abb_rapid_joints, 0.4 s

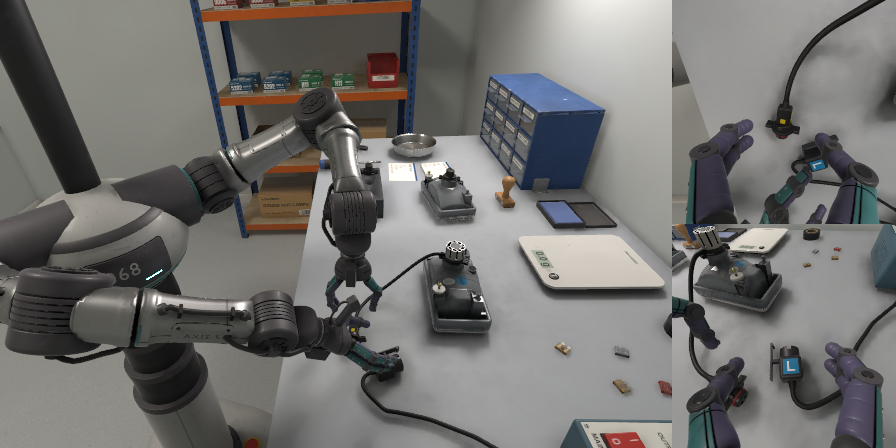R joints 103 -18 55 57 -44 -12 76, 403 219 73, 31 76 -57, 92 -39 0, 66, tips 0 -39 96, 8 38 97, -8 38 97. L joints 139 53 33 109 113 66 76, 325 253 71, 3 -4 -100, 77 63 -1, 50, tips 0 31 96, 8 -30 96, -8 -30 97. Torso joints 231. Camera 659 -64 528, -64 55 -54, 68 73 -5
T_ROB_R: MoveAbsJ [102.6,-18.4,55.3,56.8,-43.7,-11.8,75.9], vmax, fine, tool0;
T_ROB_R: g_MoveTo 65.9;
T_ROB_R: Set_thumb [0.0,-38.9,96.3];
T_ROB_R: Set_index [7.6,38.3,96.8];
T_ROB_R: Set_middle [-7.6,38.3,96.8];
T_ROB_L: MoveAbsJ [138.6,53.4,32.7,108.9,113.0,65.8,76.2], vmax, fine, tool0;
T_ROB_L: g_MoveTo 49.8;
T_ROB_L: Set_thumb [0.0,31.1,95.9];
T_ROB_L: Set_index [7.6,-30.0,96.5];
T_ROB_L: Set_middle [-7.6,-30.1,96.9];
Set_torso [231.5];

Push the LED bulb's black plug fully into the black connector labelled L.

T_ROB_R: MoveAbsJ [96.5,-20.9,56.7,49.8,-44.5,-13.8,71.8], vmax, fine, tool0;
T_ROB_R: g_MoveTo 53.9;
T_ROB_R: Set_thumb [0.0,-30.1,96.2];
T_ROB_R: Set_index [7.6,31.0,96.8];
T_ROB_R: Set_middle [-7.6,31.0,96.8];
T_ROB_L: MoveAbsJ [135.5,53.1,32.2,109.1,111.1,62.7,75.6], vmax, fine, tool0;
T_ROB_L: g_MoveTo 39.5;
T_ROB_L: Set_thumb [0.0,26.1,95.9];
T_ROB_L: Set_index [7.6,-25.0,96.5];
T_ROB_L: Set_middle [-7.6,-25.1,96.9];
